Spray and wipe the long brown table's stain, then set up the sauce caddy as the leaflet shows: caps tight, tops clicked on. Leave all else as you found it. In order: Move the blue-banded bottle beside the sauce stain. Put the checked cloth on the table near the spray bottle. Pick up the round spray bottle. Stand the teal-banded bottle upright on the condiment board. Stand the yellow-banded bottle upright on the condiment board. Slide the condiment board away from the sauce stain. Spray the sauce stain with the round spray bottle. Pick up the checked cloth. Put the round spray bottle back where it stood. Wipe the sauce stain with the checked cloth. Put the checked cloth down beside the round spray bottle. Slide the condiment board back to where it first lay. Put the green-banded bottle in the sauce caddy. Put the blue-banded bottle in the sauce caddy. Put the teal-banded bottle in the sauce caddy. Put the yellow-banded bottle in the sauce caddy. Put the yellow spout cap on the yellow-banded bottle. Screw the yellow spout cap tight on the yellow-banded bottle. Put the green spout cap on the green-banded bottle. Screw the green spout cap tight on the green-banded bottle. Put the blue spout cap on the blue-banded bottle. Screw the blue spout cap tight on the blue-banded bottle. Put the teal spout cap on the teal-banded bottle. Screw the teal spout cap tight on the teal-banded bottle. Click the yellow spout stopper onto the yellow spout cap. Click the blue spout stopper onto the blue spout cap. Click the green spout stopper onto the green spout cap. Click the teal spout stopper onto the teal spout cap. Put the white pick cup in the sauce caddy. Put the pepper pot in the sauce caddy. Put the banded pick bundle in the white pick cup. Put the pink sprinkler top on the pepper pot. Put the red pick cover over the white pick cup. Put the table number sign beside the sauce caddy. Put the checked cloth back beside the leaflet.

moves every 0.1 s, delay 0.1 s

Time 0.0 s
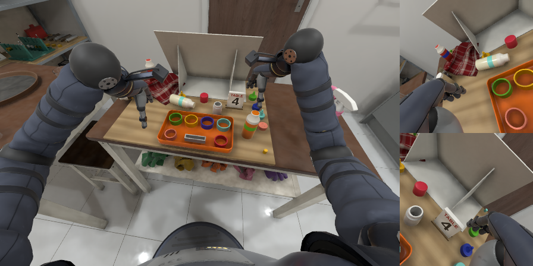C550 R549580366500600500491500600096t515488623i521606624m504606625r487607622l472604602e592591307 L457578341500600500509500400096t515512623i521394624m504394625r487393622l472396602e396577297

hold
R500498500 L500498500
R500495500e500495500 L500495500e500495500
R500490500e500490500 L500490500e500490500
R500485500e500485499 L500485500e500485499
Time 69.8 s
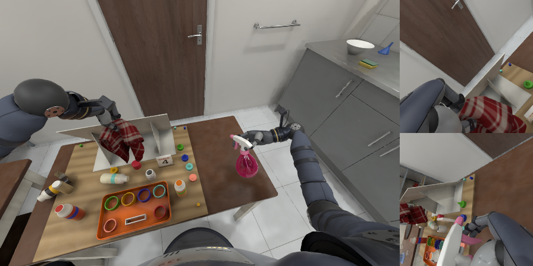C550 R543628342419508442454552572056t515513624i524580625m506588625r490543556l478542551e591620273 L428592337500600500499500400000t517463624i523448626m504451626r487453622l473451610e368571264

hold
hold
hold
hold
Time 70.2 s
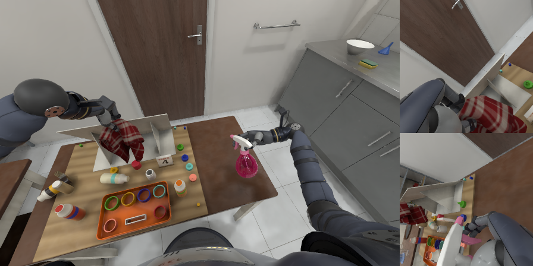C550 R543628342419508442454552572056t516513624i524580625m506587625r490543556l478542551e591620273 L428592337500600500499500400000t517463624i523448626m504451626r487453622l473451610e368571264

hold
hold
hold
hold
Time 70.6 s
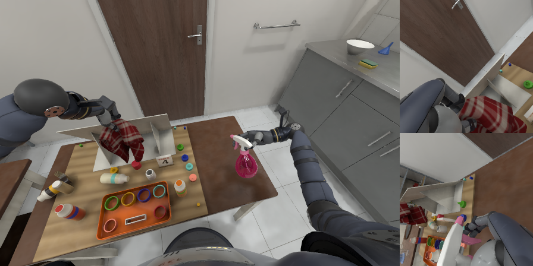C550 R543628342419508442454552572056t516513624i524580625m506587625r490543556l478542551e591620273 L428592337500600500499500400000t517463624i523448626m504451626r487453622l473451610e368571264

hold
hold
hold
hold
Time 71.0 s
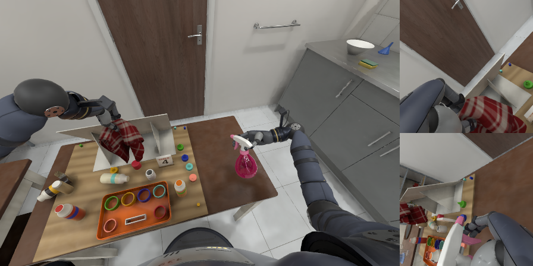C550 R543628342419508442454552572056t516513624i524580625m506588625r490543556l478542551e591620273 L428592337500600500499500400000t517463624i523448626m504451626r487453622l473451610e368571264

hold
Rt502510499
hold
hold
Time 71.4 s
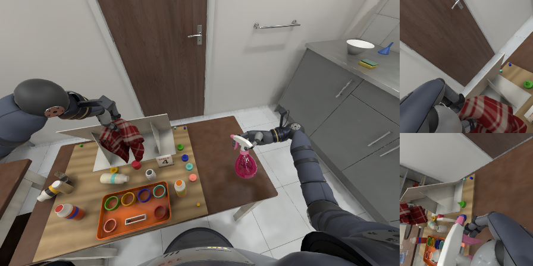C550 R543628342419508442454552572056t516513624i524580625m506588625r490543556l478542551e591620273 L428592337500600500499500400000t517463624i523448626m504451626r487453622l473451610e368571264

hold
hold
hold
hold
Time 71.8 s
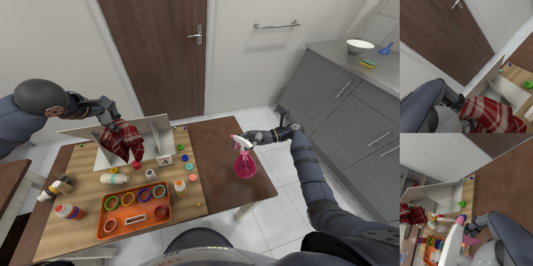C550 R543628342419508442454552572055t514513624i524580625m506588625r490543556l478542551e591620273 L428592337500600500499500400000t517463624i523448626m504451626r487453622l473451610e368571264

hold
hold
hold
hold
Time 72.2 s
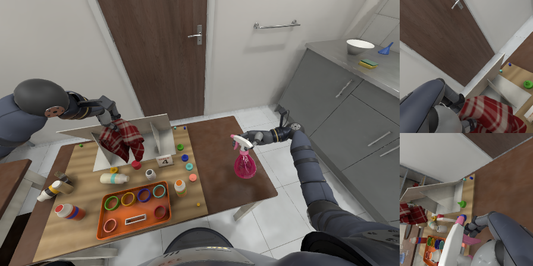C550 R543628342419508442454552572056t514513624i524580625m506588625r490543556l478542551e591620273 L428592337500600500499500400000t517463624i523448626m504451626r487453622l473451610e368571264

hold
R503501484498499498500t505509499
R507502468496498497500
R509502461495498496500
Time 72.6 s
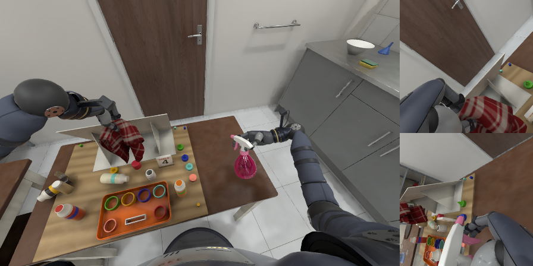C550 R544628340419509442454553571055t514513624i524580625m506588625r490543556l478542551e592620271 L428592337500600500499500400000t517463624i523448626m504451626r487453622l473451610e368571264

R508502461495498496500
R508503462495498496500
R508503463495498496500
R508503463495498496500
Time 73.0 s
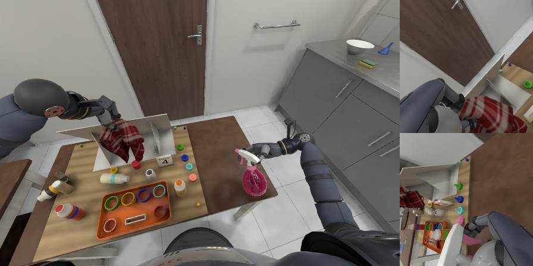C550 R547629323421509439456560566056t516513624i524580625m506588625r490543556l478542551e598621257 L428592337500600500499500400000t517463624i523448626m504451626r487453622l473451610e368571264

R508503462495498496500e520488469
R508502461495498496500t502509499e521485469
R508502462495498496500e516487470
R508503462494497497500
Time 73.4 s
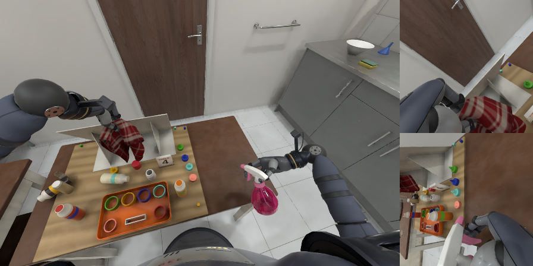C550 R551631307423510437458567561055t516513624i524580625m506588625r490543556l478542551e605617243 L428592337500600500499500400000t517463624i523448626m504451626r487453622l473451610e368571264

R507503463494497497500
R507503462495498496500
R507503465496498496500
R505502478497498498500
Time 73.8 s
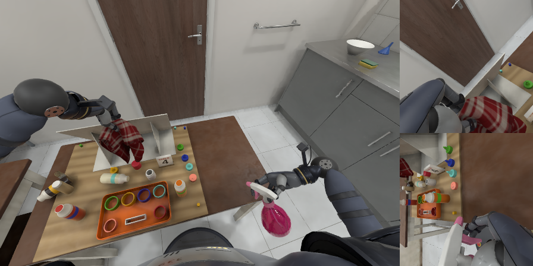C550 R554632291426509434460574555055t514513624i524580625m506588625r490543556l478542551e609612229 L428592337500600500499500400000t517463624i523448626m504451626r487453622l473451610e368571264

R502500492498499499500t505509500i499492499m500497499
hold
hold
hold
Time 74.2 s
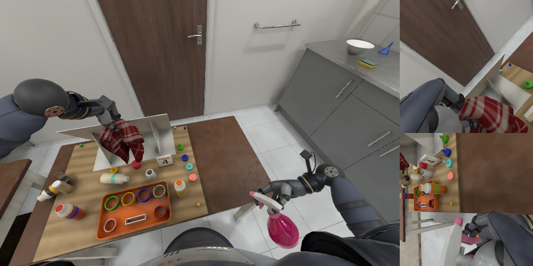C550 R555632285427509432461576552055t515513624i524579625m506588625r490543556l478542551e610610225 L428592337500600500499500400000t517463624i523448626m504451626r487453622l473451610e368571264

hold
hold
hold
hold
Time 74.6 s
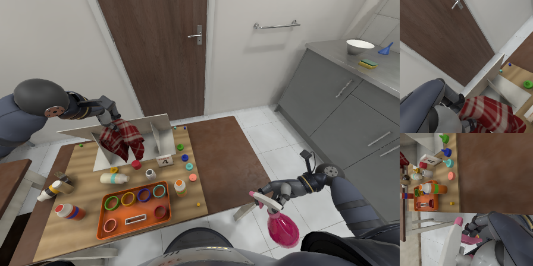C550 R555632285427509432461576552055t515513624i524579625m506588625r490543556l478542551e610610225 L428592337500600500499500400000t517463624i523448626m504451626r487453622l473451610e368571264

hold
hold
hold
hold
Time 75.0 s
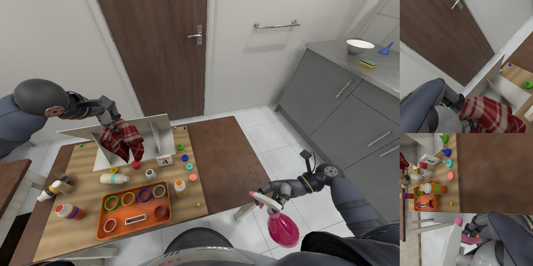C550 R555632285427509432461576552055t515513624i524579625m506588625r490543556l478542551e610610225 L428592337500600500499500400000t517463624i523448626m504451626r487453622l473451610e368571264

hold
hold
hold
hold
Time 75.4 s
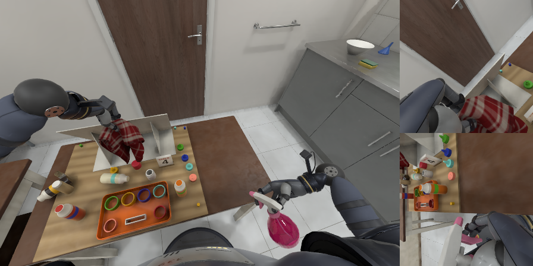C550 R555632285427509432461576552055t515513624i524579625m506588625r490543556l478542551e610610225 L428592337500600500499500400000t517463624i523448626m504451626r487453622l473451610e368571264

hold
hold
hold
hold
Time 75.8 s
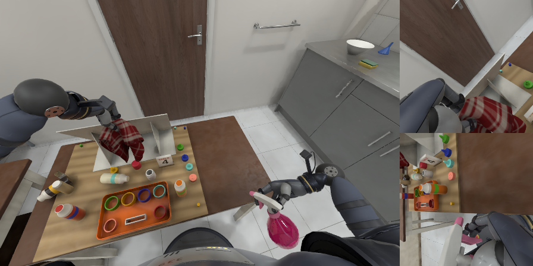C550 R555632285427509432461576552055t515513624i524579625m506588625r490543556l478542551e610610225 L428592337500600500499500400000t517463624i523448626m504451626r487453622l473451610e368571264

hold
hold
hold
hold
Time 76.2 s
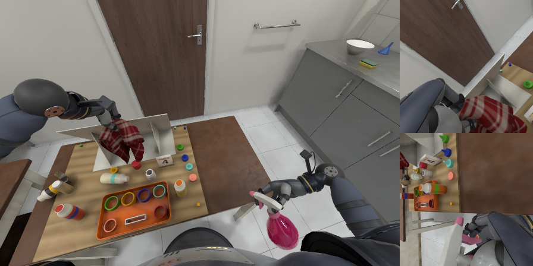C550 R555632285427509432461576552055t515513624i524579625m506588625r490543556l478542551e610610225 L428592337500600500499500400000t517463624i523448626m504451626r487453622l473451610e368571264

hold
hold
hold
hold
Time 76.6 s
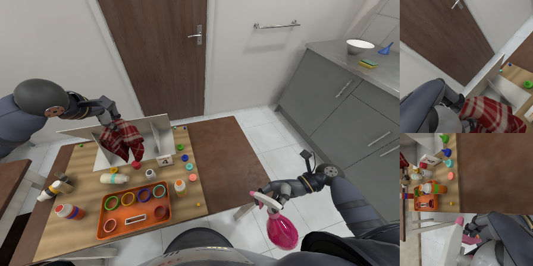C550 R555632285427509432461576552055t515513624i524579625m506588625r490543556l478542551e610610225 L428592337500600500499500400000t517463624i523448626m504451626r487453622l473451610e368571264

hold
hold
hold
hold
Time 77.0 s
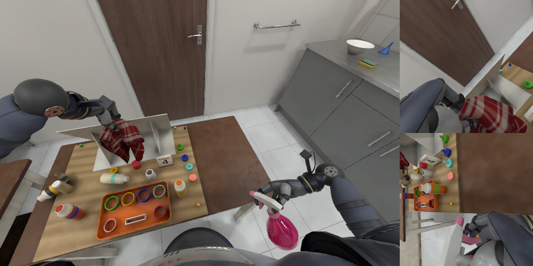C550 R555632285427509432461576552055t515513624i524579625m506588625r490543556l478542551e610610225 L428592337500600500499500400000t517463624i523448626m504451626r487453622l473451610e368571264

hold
hold
hold
hold
